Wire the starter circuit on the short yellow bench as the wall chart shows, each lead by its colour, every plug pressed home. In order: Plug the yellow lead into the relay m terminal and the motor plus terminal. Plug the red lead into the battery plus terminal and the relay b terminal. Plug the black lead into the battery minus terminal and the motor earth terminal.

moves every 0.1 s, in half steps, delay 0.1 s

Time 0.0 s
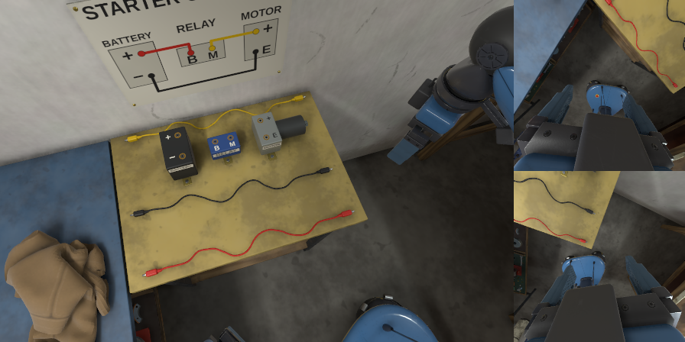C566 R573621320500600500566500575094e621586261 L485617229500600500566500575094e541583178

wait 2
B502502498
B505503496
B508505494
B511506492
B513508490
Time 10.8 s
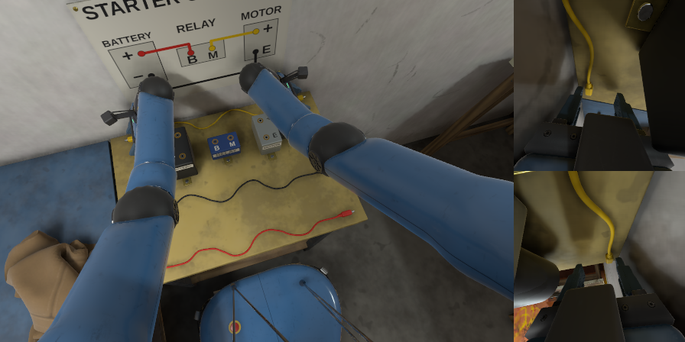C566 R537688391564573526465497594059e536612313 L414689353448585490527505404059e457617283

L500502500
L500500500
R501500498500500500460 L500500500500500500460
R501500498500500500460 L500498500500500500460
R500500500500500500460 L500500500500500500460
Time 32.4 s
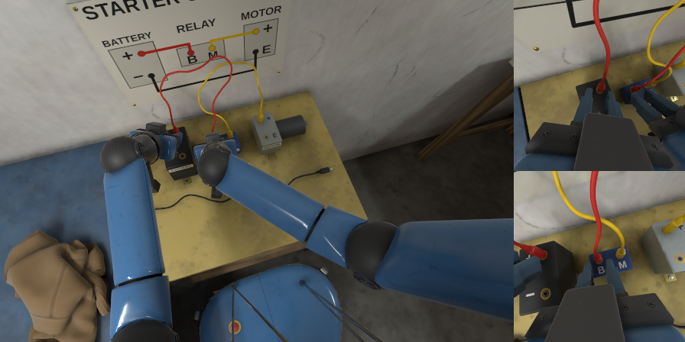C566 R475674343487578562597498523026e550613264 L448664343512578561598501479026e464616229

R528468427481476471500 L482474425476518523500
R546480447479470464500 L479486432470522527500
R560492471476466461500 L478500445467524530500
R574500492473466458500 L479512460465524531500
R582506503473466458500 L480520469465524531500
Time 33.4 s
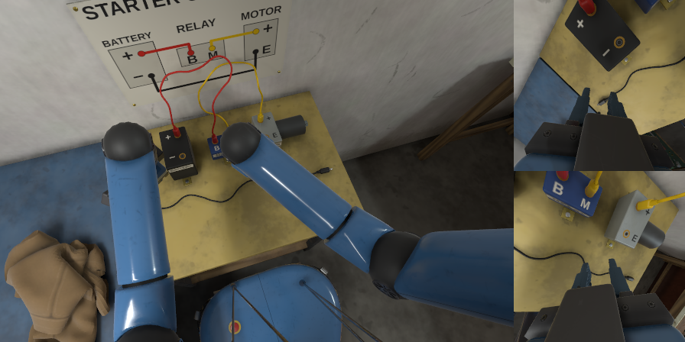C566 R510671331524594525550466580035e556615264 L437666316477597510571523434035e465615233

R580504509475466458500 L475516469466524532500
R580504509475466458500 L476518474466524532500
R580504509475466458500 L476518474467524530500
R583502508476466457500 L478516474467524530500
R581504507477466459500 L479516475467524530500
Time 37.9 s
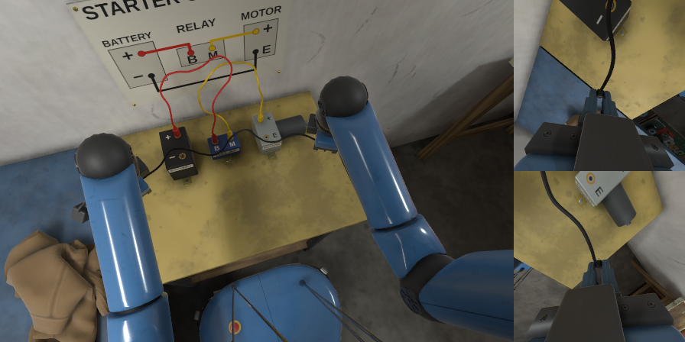C566 R541656338505598519525480595013e568617256 L434656307485598514571521433013e466616224

R441484525512524554500 L540476547538474461500
R426504532512526554500 L552490560539474459500
R411524537509526555500 L562504573539472459500
R409540538509522550500 L562518575535474464500
R417548537510518542500 L552530565531480469500
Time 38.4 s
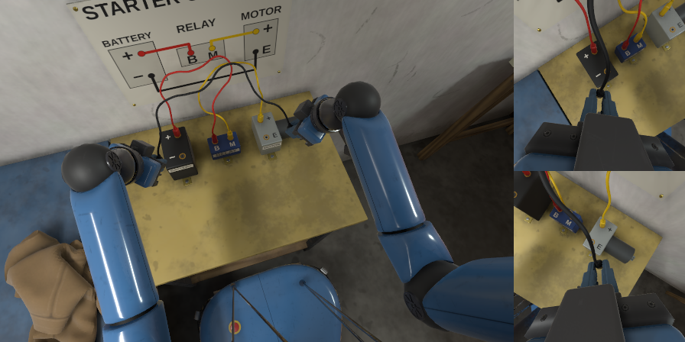C566 R519658348460585534556494582013e570617253 L449654326514585550593507463013e467617221

R443550527508514529500 L536540546523486479500
R469548514506508517500 L520542527513492488500
R484536503503504510500 L508530514507496494500
R494520498 L502518505
R499508497
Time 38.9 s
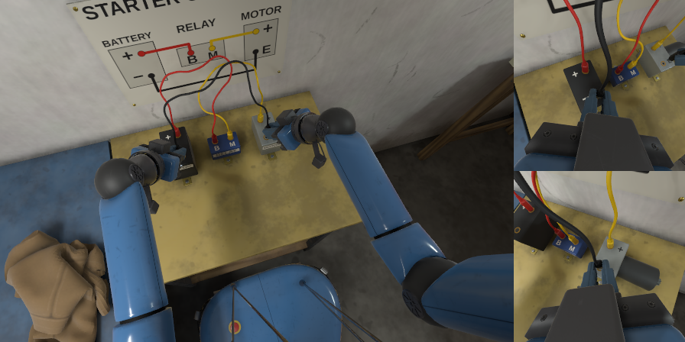C566 R510668352449576541563501577013e569617254 L455663333519577561596499471013e467617221

L500502500
R500502500
hold
hold
hold
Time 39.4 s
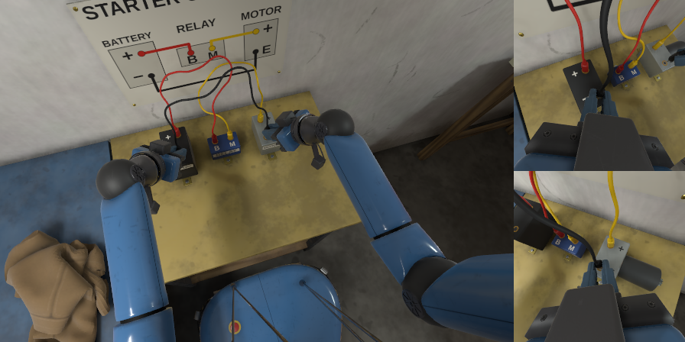C566 R510668352450576541563500578013e569617254 L455663333519577561596500471013e467617221

hold
hold
R499500497 L497504503
R499502497 L496506505
R501504498 L497506503
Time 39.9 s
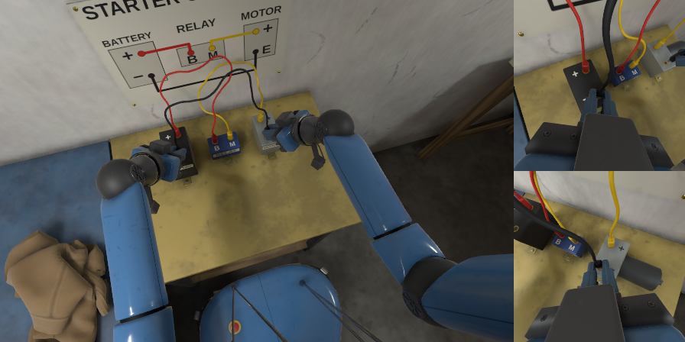C566 R510669351450576541563500578013e569617254 L454664334519577561596500471013e467617222

R500504500 L499506502
R500506500 L500506500
R500508500 L500506500
R501510498 L500508500
R503512499 L500510500
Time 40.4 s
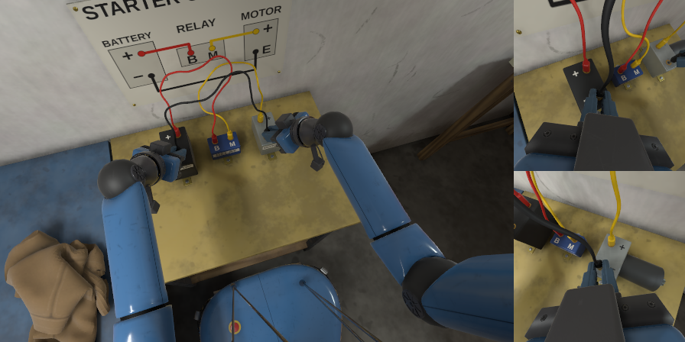C566 R510670351450576541563500578013e569617254 L454665334519577561596500471013e467617222

R501516498 L501516498
R498522499 L501524498
R501528498 L499532497
R501530498 L498532499
R501524498 L498526499
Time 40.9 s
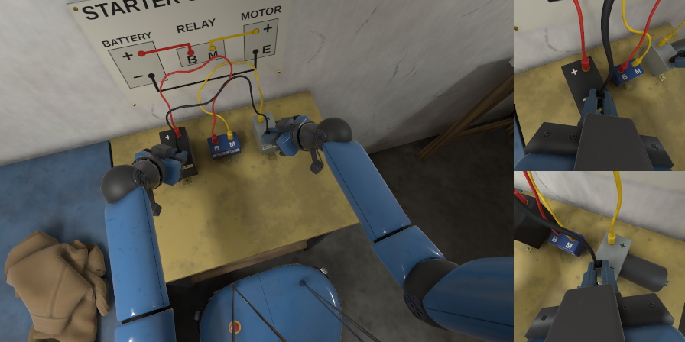C566 R510673351448574542563500578013e569616254 L454668334519575563596500470013e467616222

L498522499
R501514498 L498514499
R501506496 L498506499
R500504496 L498504499
hold
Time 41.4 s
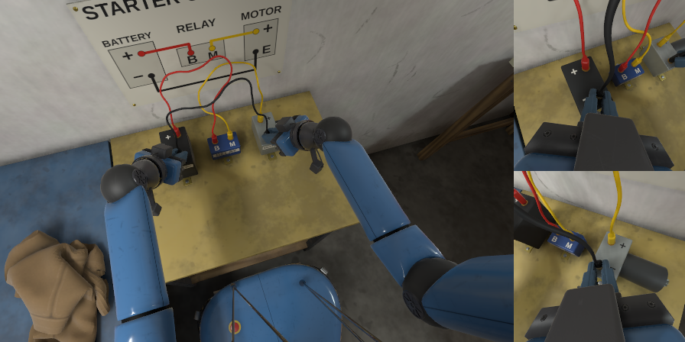C566 R510673351449575541563500578013e569617254 L454668334520576562596499470013e467617221

hold
hold
hold
hold
R501504496498500499514 L498504499497500501515
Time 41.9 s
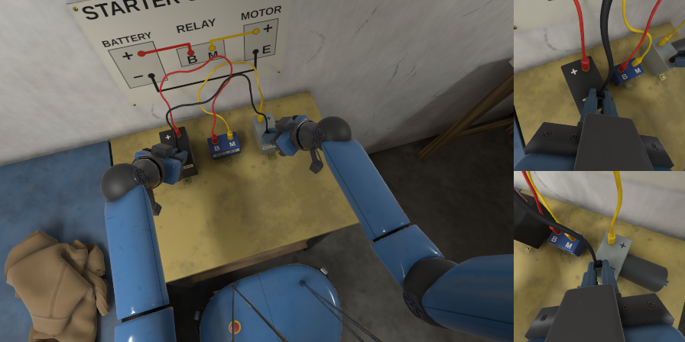C566 R510673351449576542563500578013e569617254 L454668334519576562596499470013e467617222

R501504496498500499513 L498504499497500501513
hold
hold
hold
R500498500
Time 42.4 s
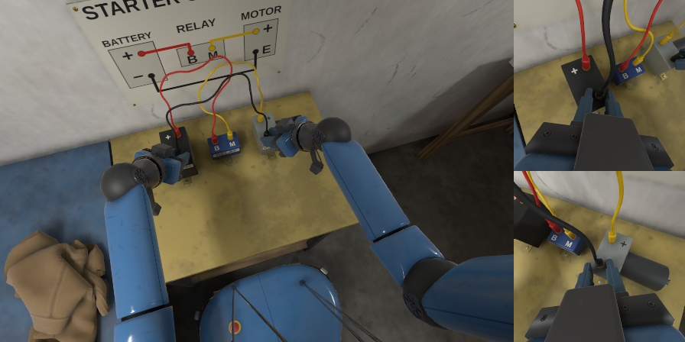C566 R510673351450576541563500578026e569617254 L454668334519577561596500470026e467617222

hold
R504496495 L498496493
R512494492 L497494486
R523486483 L492486471
R534478472500500500530 L487476456502500501530
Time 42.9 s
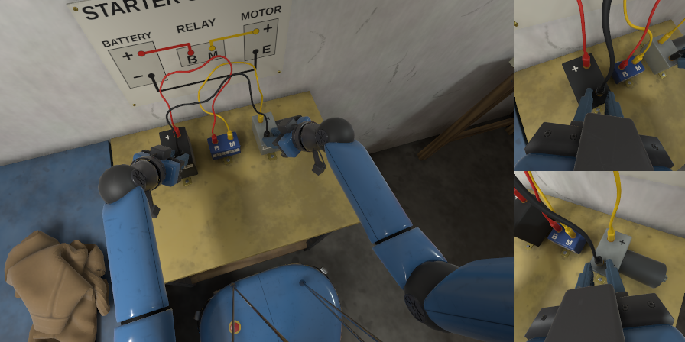C566 R512672350450576541563500577026e570617253 L454667331519577561596500470026e467617221

R548466458 L482466440
R560456450 L480458428
R565454448 L480454424
R561454452 L479454426
R547464466 L483464442
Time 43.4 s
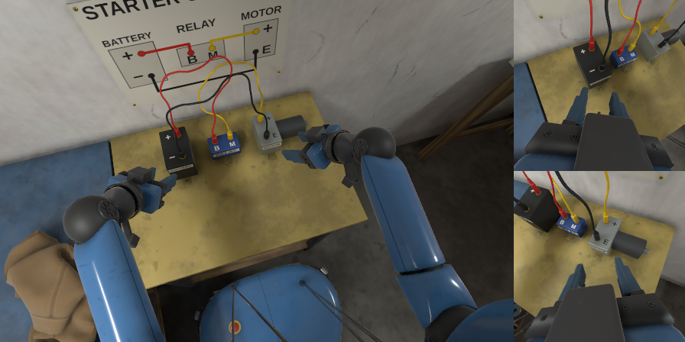C566 R528660336450576541563500577056e574615234 L448655311519577561596500470055e475616205

R531476480 L488478463
R515488493 L493490485
L497498497498500499500
hold
R500500500
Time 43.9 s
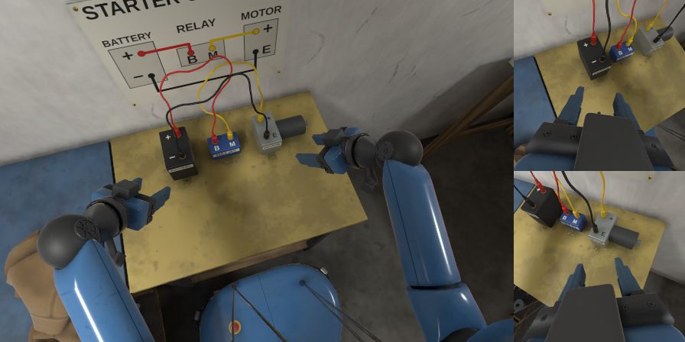C566 R533657334450576541563500578056e573614231 L446652306519577561596500470056e477615203

hold
hold
hold
hold
hold
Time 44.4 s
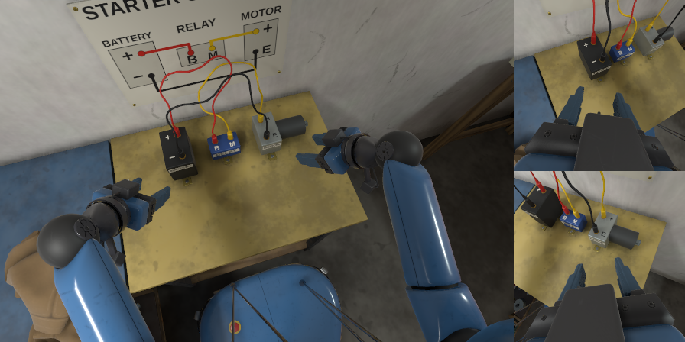C566 R533657333450576541563500577056e573614231 L446652306519577561596500470056e477615203

hold
hold
hold
hold
hold
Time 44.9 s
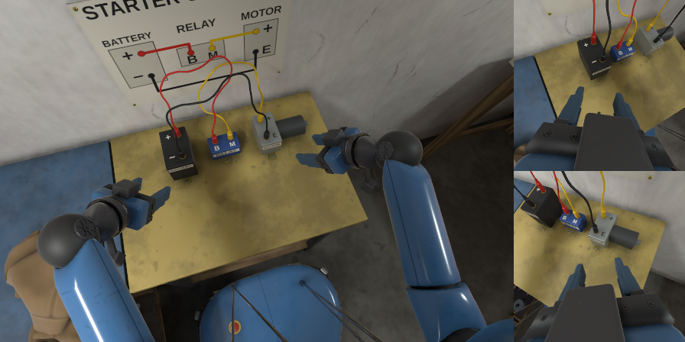C566 R533657333450576541563500577056e573614231 L446652306519577561596500470056e477615203

done
